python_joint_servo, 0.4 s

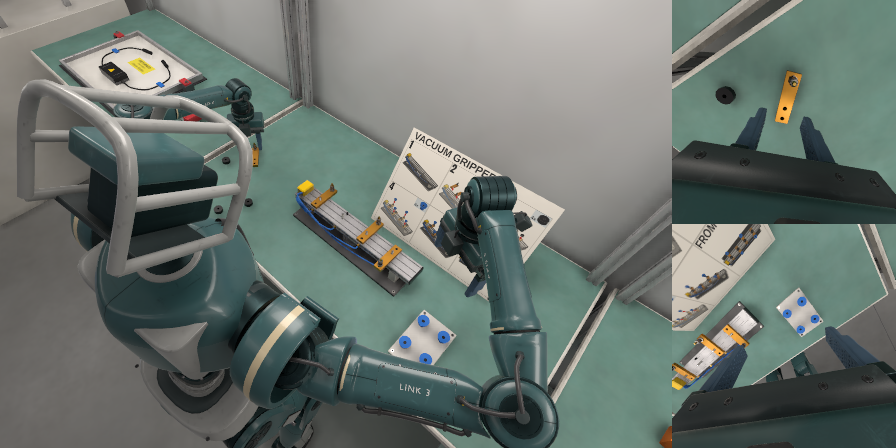R joints 118 72 -96 109 -74 107 -107, 386 -350 276, 0 0 -100, -55 -83 0, 110. L joints 89 54 -101 66 -86 79 54, 542 423 65, 0 -1 -100, 67 -74 1, 48. Torso joints 422. Base. Camera -68 -392 923, 48 36 -80, 60 -80 0
right.servo_j([2.066, 1.250, -1.667, 1.906, -1.297, 1.867, -1.866])
right.gripper.move(0.110)
left.servo_j([1.547, 0.940, -1.755, 1.159, -1.492, 1.373, 0.948])
left.gripper.move(0.048)
torso.move(0.422)
base.move(0.000, 0.000, 0.000)

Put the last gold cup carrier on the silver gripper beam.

left.servo_j([1.503, 0.929, -1.759, 1.148, -1.505, 1.322, 0.942])
